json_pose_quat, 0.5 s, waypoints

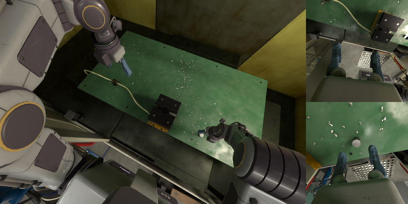R 387 -238 80, -1 0 -100, 0 -100 0, 54. L 377 250 416, 0 0 -100, 0 -100 0, 72. Base. Camera 210 25 718, 32 16 -93, 45 -89 0
{"right": {"position": [0.387, -0.238, 0.080], "rotation": [0.000, -1.000, -0.001, 0.004], "gripper": 0.054}, "left": {"position": [0.377, 0.250, 0.416], "rotation": [0.001, -1.000, 0.000, 0.000], "gripper": 0.072}, "base": [0.000, 0.000, 0.000]}

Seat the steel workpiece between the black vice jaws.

{"right": {"position": [0.388, -0.236, 0.029], "rotation": [0.000, -1.000, 0.000, 0.000]}}
